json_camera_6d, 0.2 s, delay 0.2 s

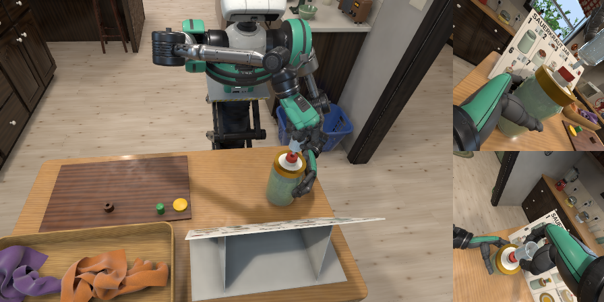R 194 -31 726, -4 69 72, 72 52 -46, 30, tips 15 22 124, 24 68 125, 6 67 125, -10 43 56, -22 42 51. L 191 87 855, -90 41 -17, -42 -67 62, 93, tips 15 8 124, 20 -100 126, 4 -99 126, -13 -98 123, -28 -94 107. Base. Camera 760, 5 -69 -73
{"right": {"position": [0.194, -0.031, 0.726], "rotation": [0.694, -0.500, 0.517, 0.719, 0.525, -0.457], "gripper": 0.030, "thumb": [0.015, 0.022, 0.124], "index": [0.024, 0.068, 0.125], "middle": [0.006, 0.067, 0.125], "ring": [-0.010, 0.043, 0.056], "little": [-0.022, 0.042, 0.051]}, "left": {"position": [0.191, 0.087, 0.855], "rotation": [-0.138, -0.624, -0.769, -0.420, -0.666, 0.617], "gripper": 0.093, "thumb": [0.015, 0.008, 0.124], "index": [0.020, -0.100, 0.126], "middle": [0.004, -0.099, 0.126], "ring": [-0.013, -0.098, 0.123], "little": [-0.028, -0.094, 0.107]}, "base": [0.000, 0.000, 0.000]}

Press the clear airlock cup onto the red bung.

{"right": {"position": [0.192, -0.023, 0.733], "rotation": [0.694, -0.500, 0.517, 0.718, 0.525, -0.456], "gripper": 0.015, "thumb": [0.017, 0.040, 0.120], "index": [0.022, 0.058, 0.124], "middle": [0.006, 0.059, 0.122], "ring": [-0.010, 0.043, 0.056], "little": [-0.021, 0.042, 0.051]}, "left": {"position": [0.191, 0.088, 0.855], "rotation": [-0.138, -0.622, -0.771, -0.419, -0.669, 0.614], "gripper": 0.078, "thumb": [0.014, -0.019, 0.127], "index": [0.020, -0.091, 0.128], "middle": [0.005, -0.083, 0.126], "ring": [-0.012, -0.094, 0.123], "little": [-0.028, -0.094, 0.108]}, "base": [0.000, 0.000, 0.000]}
